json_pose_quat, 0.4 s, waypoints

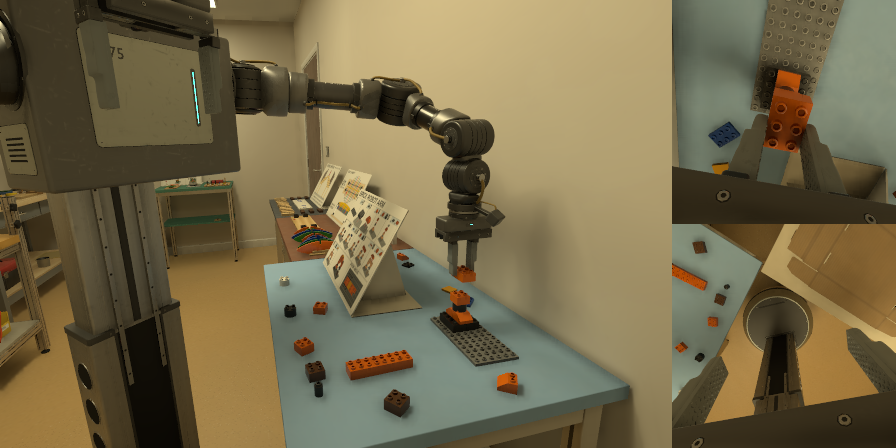R 364 -133 486, 0 0 -100, 0 -100 0, 110. L 555 411 146, 0 0 -100, -71 -71 0, 31. Camera 739 -378 439, -53 81 -23, 84 54 -3
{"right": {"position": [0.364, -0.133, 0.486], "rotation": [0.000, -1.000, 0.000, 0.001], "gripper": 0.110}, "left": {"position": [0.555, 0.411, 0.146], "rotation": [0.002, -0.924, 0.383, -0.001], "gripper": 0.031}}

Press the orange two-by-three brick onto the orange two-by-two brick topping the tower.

{"right": {"position": [0.363, -0.133, 0.487]}, "left": {"position": [0.554, 0.410, 0.123], "gripper": 0.020}}
